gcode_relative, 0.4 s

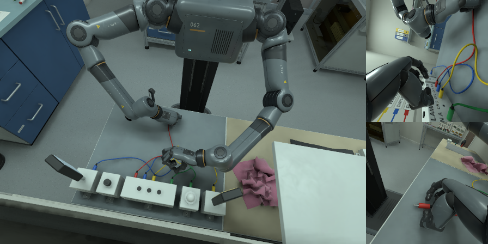R 304 -133 -2, -31 -2 -95, 10 99 -5, 11, tips 18 27 107, 26 65 108, 6 44 75, -13 40 66. L 584 -110 100, 43 -55 -71, 47 81 -34, 11, tips 17 -27 107, 26 -66 109, 6 -44 75, -13 -40 66. Base. Camera 782 -77 793, -51 1 -86, -10 99 7

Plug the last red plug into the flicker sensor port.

T1 G91 G1 X0.2 Y-0.7 Z1.9 A0.0 B0.0 C0.0 S5.6
T1 M100 (thumb) 0.5 3.7 0.0
T1 M100 (index) 0.0 -4.5 0.6
T2 G91 G1 X0.3 Y-0.1 Z0.2 A0.0 B0.0 C0.0 S11.6
